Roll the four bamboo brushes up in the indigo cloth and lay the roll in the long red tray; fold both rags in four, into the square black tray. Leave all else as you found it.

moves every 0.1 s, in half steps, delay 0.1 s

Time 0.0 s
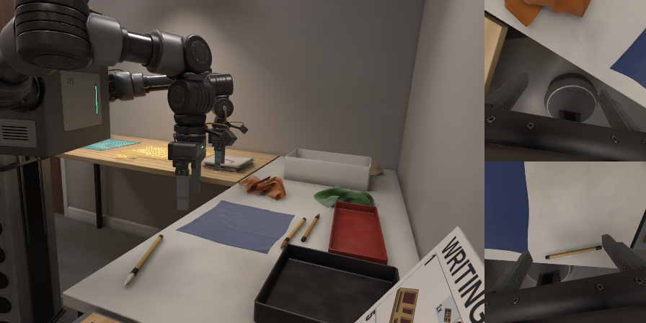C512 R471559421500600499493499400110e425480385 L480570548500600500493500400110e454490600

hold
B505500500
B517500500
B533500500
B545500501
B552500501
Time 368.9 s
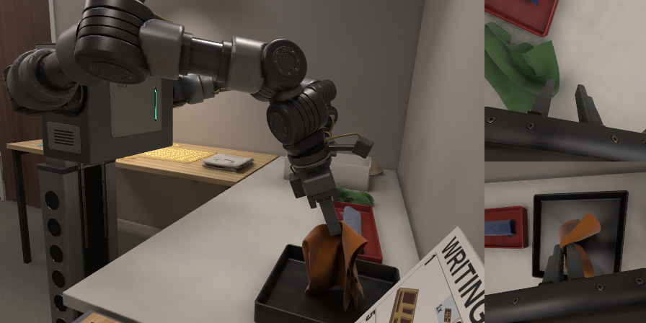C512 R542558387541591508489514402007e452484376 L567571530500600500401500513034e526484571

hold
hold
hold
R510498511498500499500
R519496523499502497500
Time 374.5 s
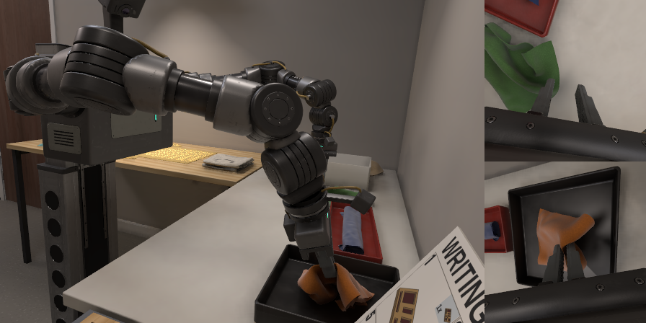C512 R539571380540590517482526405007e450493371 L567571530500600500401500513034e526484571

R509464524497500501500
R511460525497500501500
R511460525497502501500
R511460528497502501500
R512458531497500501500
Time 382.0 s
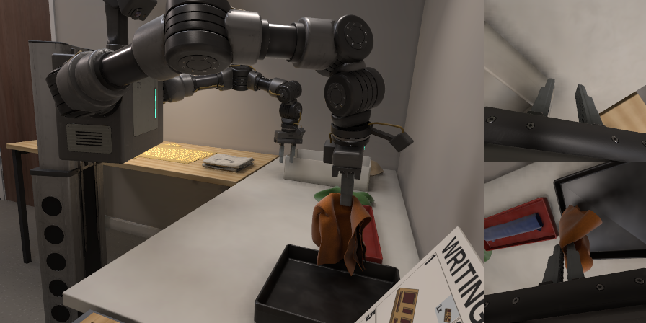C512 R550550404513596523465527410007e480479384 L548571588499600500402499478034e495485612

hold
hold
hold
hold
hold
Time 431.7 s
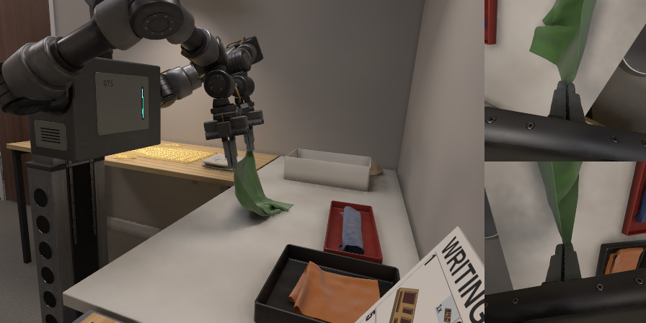C512 R496547463523597491596476485002e452458420 L510547527522597492406523523002e501460591

R515454490499510490500e477456512 L534454486497508489500
R517454491499510490500 L536454487499508490500e483470501
R517456491499510490500 L538456488499506490500e477462495
R519456488501510491500 L538456483499504490500e481468496
R522454487501508491500 L536454482498504492500e488478497
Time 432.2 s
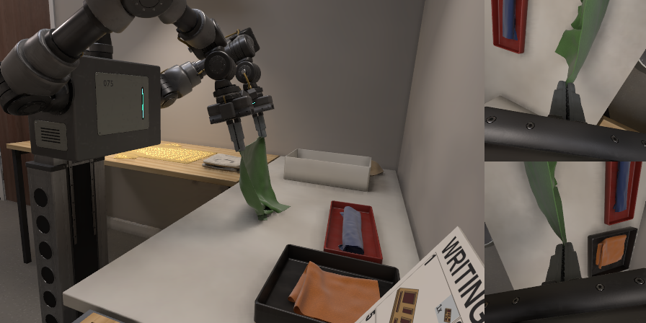C512 R500535461530595488592468477002e447449421 L519535524530595489409532528002e497453591

R526450488499508490500 L539452482498506492500
R530448490499508490500 L542452481499506490500
R531450488499508490500 L543450479497504489500
R532450486499508490500 L544448477497504489500
R533452485498506492500e482474517 L546450478499504490500
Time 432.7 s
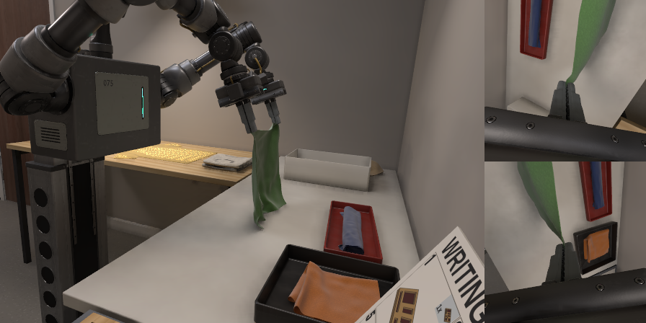C512 R508522458537592485587460470002e443444423 L530522518537592485414539532002e495448588

R533456485498506492500e478470524 L545454480499504490500
R534460486499504490500e484478518 L543462484498504492500
R534466486499504490500e493488512 L540468484498502492500
R534474486500504493500 L538476483498502492500
R532484486500504493500 L534486486498502492500
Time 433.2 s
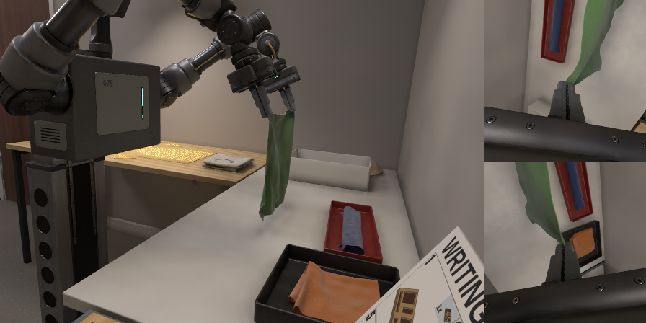C512 R516512454543589483583454467002e440440427 L541512514543589483418546533002e494446584

R530490485499502495500 L531492488
R529494487499500495500 L527496490498500496500
R527498490498500496500 L525498489498500496500
R525500489498500496500 L524498491499500495500e502498489
R521500492 L521498492
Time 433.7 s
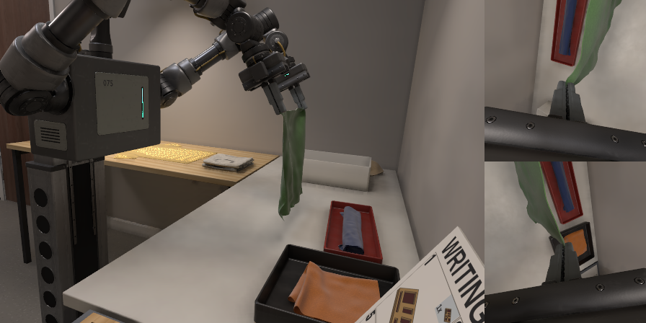C512 R524511450546587481580450467002e442441429 L548511511546587482420549533002e495447581

R516498493499500497500 L516498493499500497500
R508498495
hold
hold
L500498500
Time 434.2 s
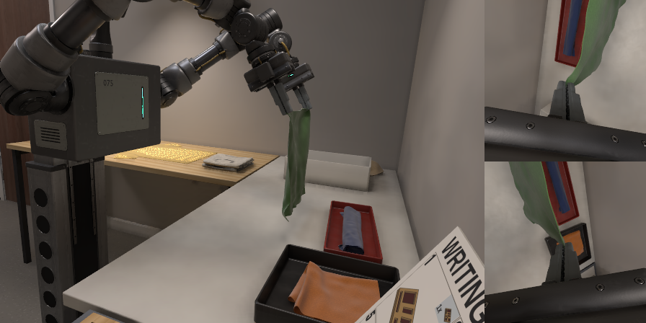C512 R526511449547586481580449468002e443442429 L550511510547586481420550533002e496447580

hold
L500500500
hold
hold
hold
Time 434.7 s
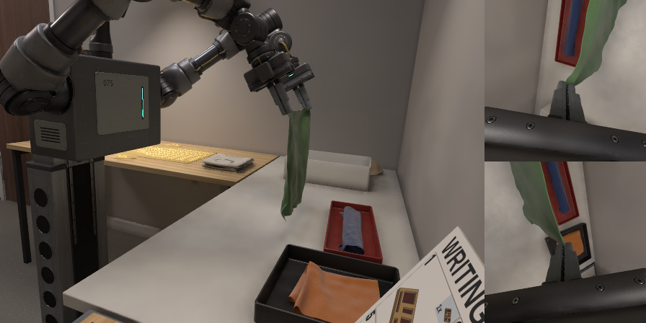C512 R526511449547586481580449468002e443442429 L551511510547586481420550533002e496447580

hold
hold
hold
hold
hold
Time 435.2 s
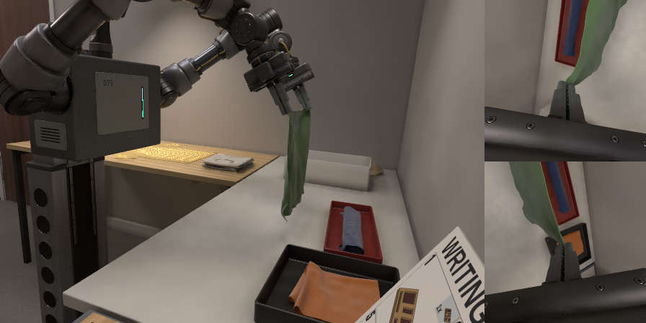C512 R526511449547586481580449468002e443442429 L551511510547586481420550533002e496447580

hold
hold
hold
hold
hold
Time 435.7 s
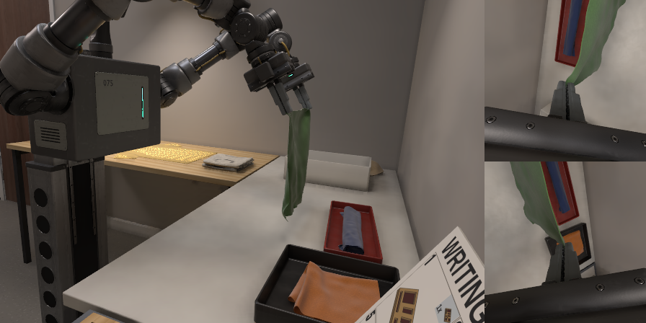C512 R526511449547586481580449468002e443442429 L551511510547586481420550533002e496447580

hold
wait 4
R500508500 L500506500
R500516500502500501500 L500514500
R503522499 L503522499501500503500
R503524499 L503524499
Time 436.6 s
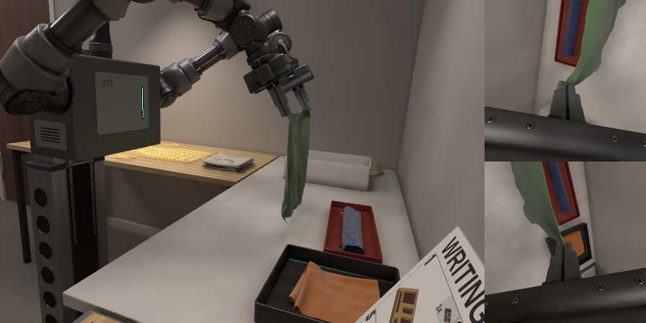C512 R526513450546587481580450467002e444444428 L551513510547587481420550533002e497448580

R501526498501500503500 L501526498
R498524499 L498526499502500501500
R495522501 L495524501501500503500
R489522503502500501500 L488522504501500503500
R480524506501500503500 L479524508
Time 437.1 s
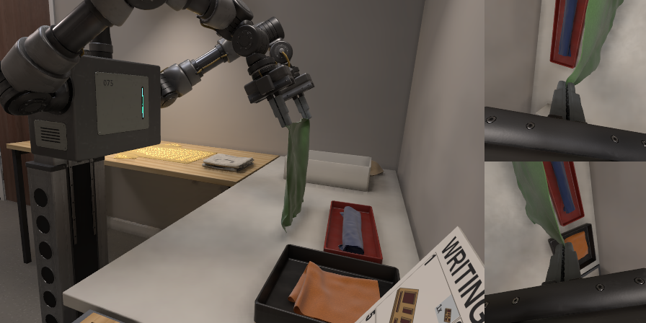C512 R526520449545587482581451467002e446446426 L550520510545588482419548533002e499451580

R472524511501500503500 L472524511501500503500
R470524515501500503500 L468524514502500504500
R468524514502500504500e498500496 L467526513502500504500
R469528512501500505500 L468526511502500504500e498502511
R470528510501500505500 L469526512501500505500e498502511
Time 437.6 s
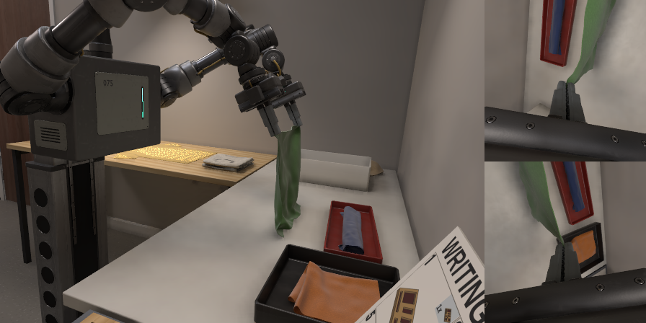C512 R519526452543589483582454467002e446447425 L543527513542589483418546534002e499453583

R470528515503500507500 L469526512501500505500
R467530515503500507500 L467530515503500507500
R466528514503500507500 L467528515503500507500
R464526513503500507500 L467528515504500509500
R464528513504500509500 L467528515504500509500
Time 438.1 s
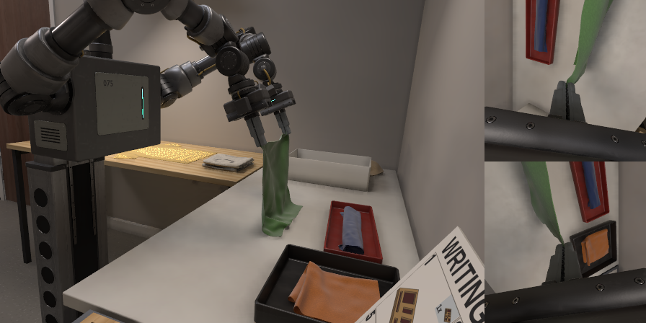C512 R511534456538591485585459466002e447449423 L535534517538591485415541535002e500455586

R464530513504500509500 L467530515504500509500
R464530513504500509500 L467530515502500508500
R464528513504500509500 L466530514504502509500
R464528513504500509500 L464530513505502508500
R464530513504500509500e506508501 L461530514505500508500e503502499
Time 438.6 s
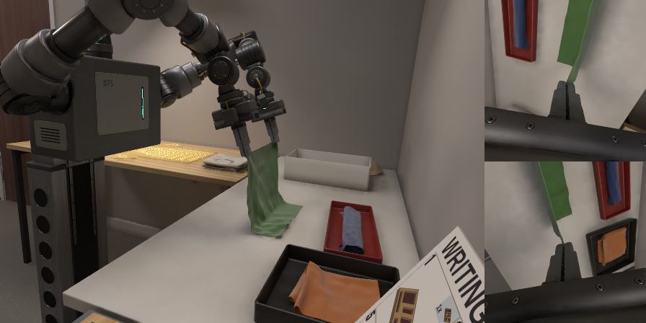C512 R501542460531594488587467465002e449452421 L526542521530595488413533536002e501458587

R463532515504500509500 L460530516504500509500e502502501
R465532516504500509500 L460530516504500509500
R464532518504500509500 L460530516504500509500
R462534517504500509500 L463532515504500509500
R461534514504500509500 L463532515504500509500
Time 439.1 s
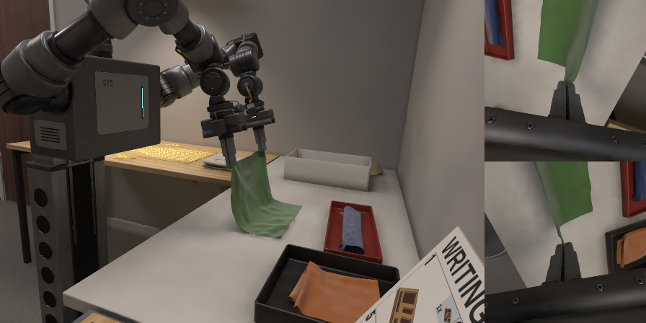C512 R492550464523597491590475464002e451456421 L516550525523597491411525537002e502460587

R461532514504500509500 L462532517504500509500
R461532514504500509500 L462532517505500510500
R463530515504500509500 L464530518504500509500
R465530516504500509500 L463530515504500509500
R464532518504500509500 L463530515503500511500
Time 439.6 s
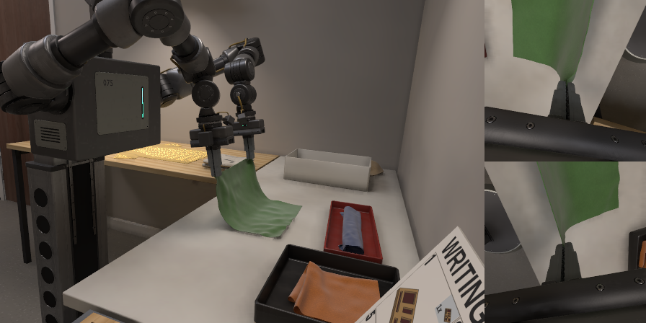C512 R482559468515599494591484463002e454462421 L506558529515599495409516538002e505464587

R462530517504500509500 L463530515503500511500
R461530514505500510500e508520502 L460532516505500510500e509512494
R461530514505500510500 L463532515505500510500e508512491
R460530516504500509500 L465530516504500509500
R463526515504500509500 L467526515504500509500
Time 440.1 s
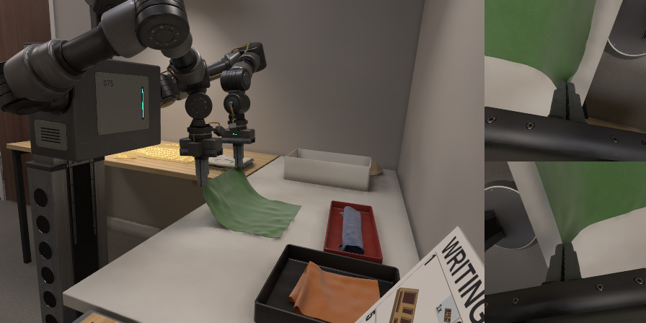C512 R472567472507600498592493462002e457467422 L496567533506600498408506538002e507469586

R468522514502500508500 L470522515503500507500
R475518511503500507500 L473518510503500507500
R481516508501500505500 L480514506501500505500
R489508503 L489508503
hold
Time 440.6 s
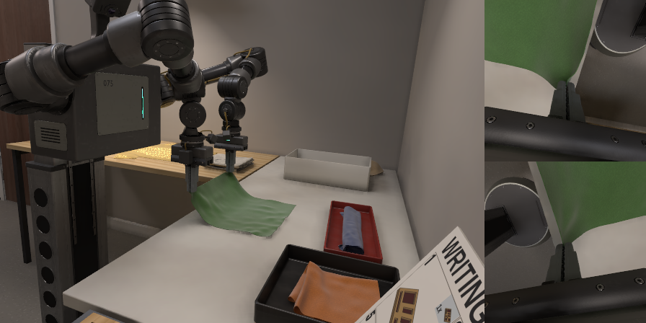C512 R465572475501600499593499462002e459472423 L490572536501600500408500538002e508472586

hold
hold
hold
R511500497 L508500495
R520500494502500501500 L519498492502500501500
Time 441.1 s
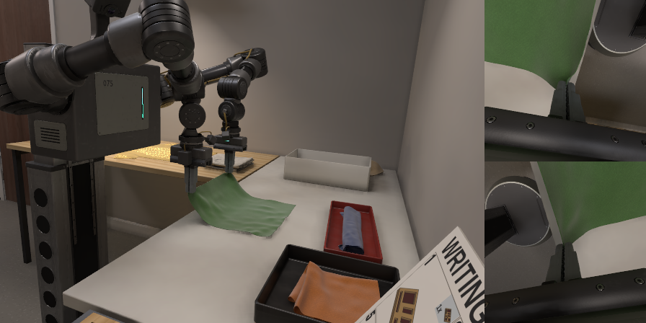C512 R465572475501600499593499462002e459472423 L490572536500600500408500538002e508472586

R528500489 L527498490
R534500486 L533498487
R536500487 L536498487501500503500
R538500488 L539498486
R538498488500500500500 L539500486e501498491
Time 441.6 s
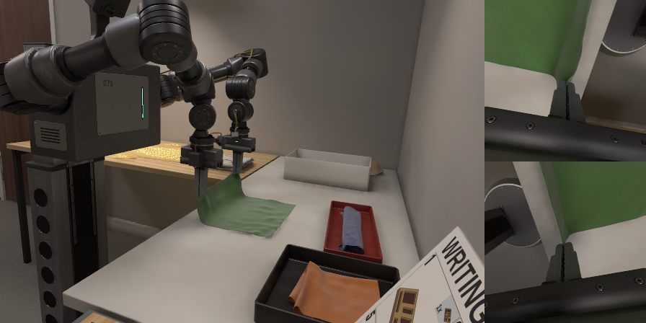C512 R474572472500600500593500462002e459473420 L499571533498600501408498538002e509473585

R539498486 L539502486e502496489
R536500487 L536502487502500501500
R536502487502500501500 L534502486
R533504487e501500503 L533504487501500503500
R536506487 L535506488501500503500
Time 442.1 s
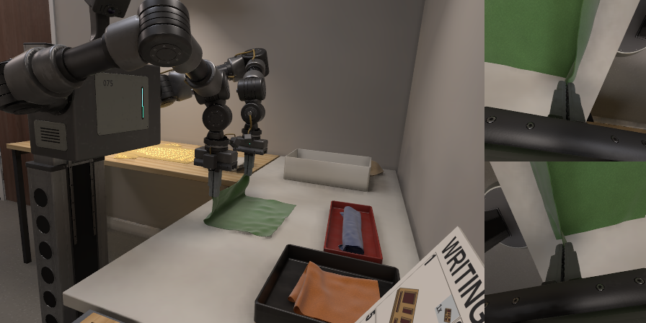C512 R484573468499600501593501463002e459474419 L508572529497600502408496538002e510473582

R535508488499500502500 L535508488501500503500
R535510488 L536510487501500503500
R536512487 L536510487
R536514487502500501500 L538512488501500503500
R536514487 L536512487
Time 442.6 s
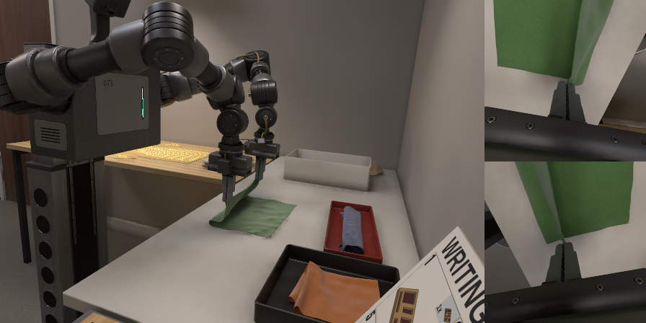C512 R493576465497600501593503463002e460477421 L518575526494600503408493538002e511476577

R536514487 L536512487502500504500
R535514488501500503500 L536512487
R537514489 L536514487502500504500
R539516489 L536516487502500504500e509526473
R539518489502500501500 L538518488502500504500e510530468
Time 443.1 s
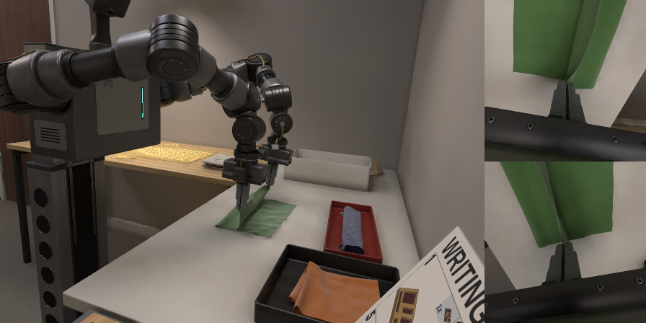C512 R503579462496600502593505463002e462481425 L527579522490599505408489538002e514481570

R538518488501500503500 L536518487501500505500
R538516488501500503500 L535518488501498505500
R532518489 L531518488502500504500
R528518489502500501500e509534517 L528518489502500504500
R525518489502500501500 L525518489502500504500
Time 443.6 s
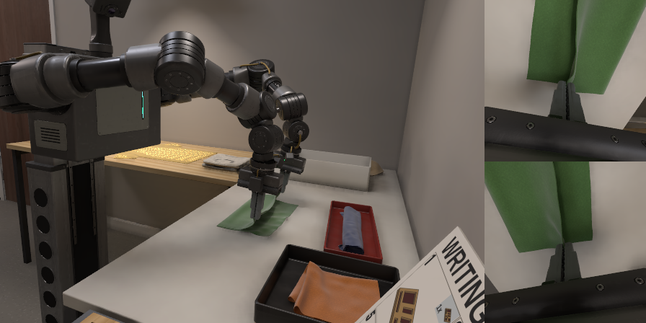C512 R512584459493600503593507463002e465489431 L536583519486599506409484538002e515486561

R522518490 L525520489502500504500
R519518492499500502500 L524520491
R516518493501500503500 L520520494501500503500
R516518493 L519518492501500503500
R515516495e503534518 L515516490
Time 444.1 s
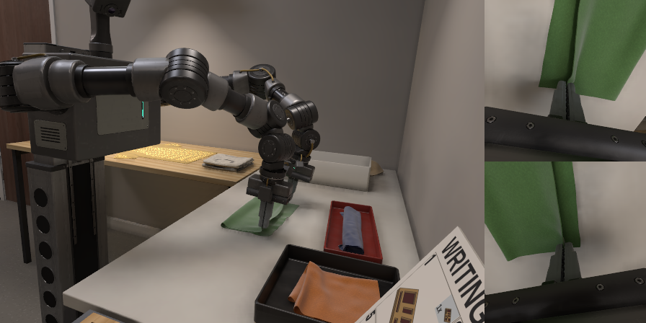C512 R517589457491600504592509463002e466496437 L542589517482598508409481537002e515492552

R513514494e503530518 L513514494502500501500
R509512496e501520517 L511510497
Re499508509 L505506499
hold
hold
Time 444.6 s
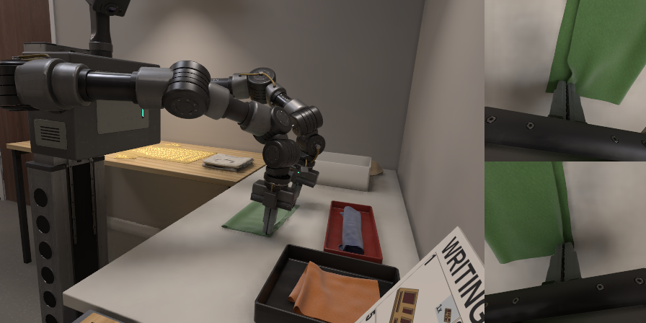C512 R520592456492600504592509463002e466500440 L544591516482598508409480537002e515494548

hold
hold
L503496499
R501498498 L505492496
R503496499 L508492495
R503496499499500502500 L508494498
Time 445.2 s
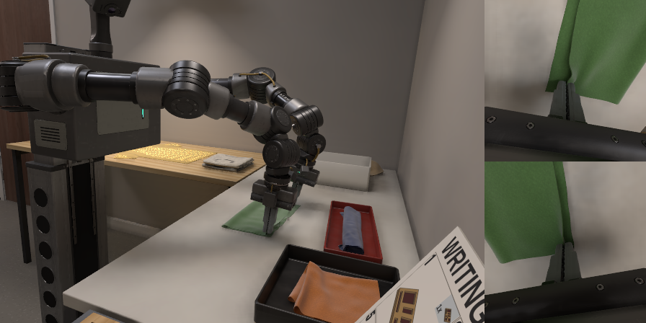C512 R520591455492600504592509463002e466500440 L545590515482598508409480537002e515494547

R501500498 L508500498
R500504500 L508504498
R501504498 L507508497
R500504500 L507506497e497520489
R500502500 L504504498e499518495
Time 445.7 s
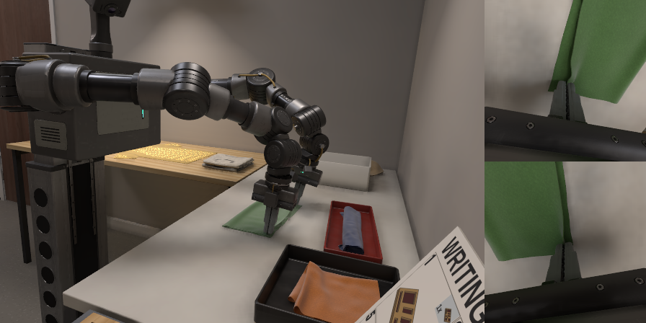C512 R520592455491600503592510463002e467501442 L547591515482598508409480537002e515496544

Le499508495
hold
hold
hold
hold
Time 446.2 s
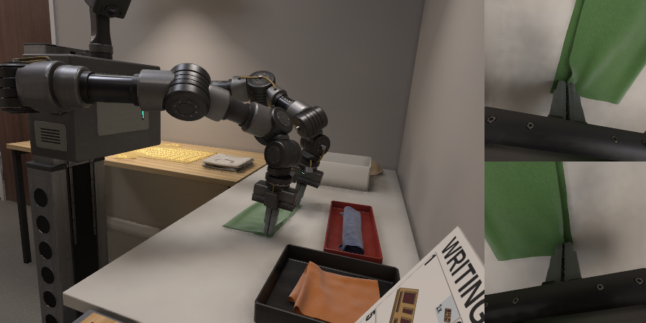C512 R520592455491600503592510463002e467502442 L548591515482598508409480537002e515497544

R500500500500500500515 L500500500500500500514
R501500498501500498505 L499500497500500500505
R501498498501498498505 L499500495500500500508
R502498497499498497500 L500500493
R503498499499498497497 L501498491501498498500
